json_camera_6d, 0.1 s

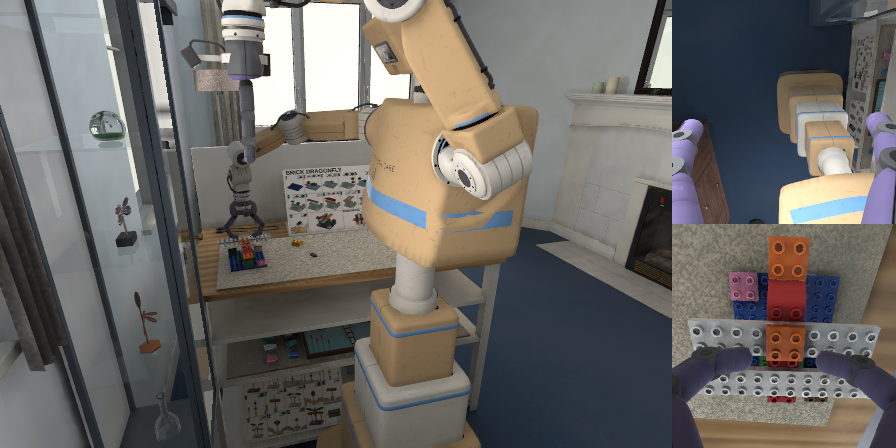R -324 51 1369, -1 93 37, -95 11 -29, 45, tips 0 -31 131, 0 31 131. L -138 -124 599, -4 94 34, -24 -34 91, 126, tips 0 75 146, 0 -74 147. Base. Camera 641, -1 -94 -35
{"right": {"position": [-0.324, 0.051, 1.369], "rotation": [0.311, 0.352, -0.883, -0.950, 0.106, -0.293], "gripper": 0.045, "thumb": [0.000, -0.031, 0.131], "index": [0.000, 0.031, 0.131]}, "left": {"position": [-0.138, -0.124, 0.599], "rotation": [-0.971, 0.048, -0.233, -0.235, -0.341, 0.910], "gripper": 0.126, "thumb": [0.000, 0.075, 0.146], "index": [0.000, -0.074, 0.147]}, "base": [0.000, 0.000, 0.000]}

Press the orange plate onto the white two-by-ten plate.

{"right": {"position": [-0.324, 0.037, 1.363], "rotation": [0.311, 0.351, -0.883, -0.950, 0.107, -0.292], "gripper": 0.043, "thumb": [0.000, -0.030, 0.131], "index": [0.000, 0.030, 0.131]}, "left": {"position": [-0.137, -0.124, 0.598], "rotation": [-0.971, 0.048, -0.234, -0.236, -0.342, 0.910], "gripper": 0.126, "thumb": [0.000, 0.075, 0.146], "index": [0.000, -0.074, 0.147]}, "base": [0.000, 0.000, 0.000]}
